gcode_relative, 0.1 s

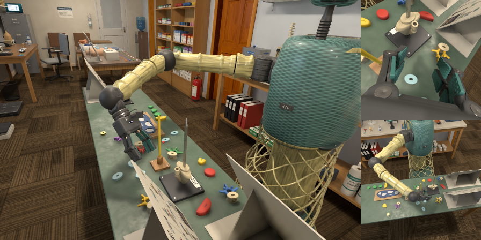R 805 -212 871, -19 61 -76, 95 30 0, 65. Base. Camera 1103 365 1316, -57 -70 -44, -78 62 3

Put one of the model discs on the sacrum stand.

G91 G1 X0.3 Y-2.8 Z-14.6
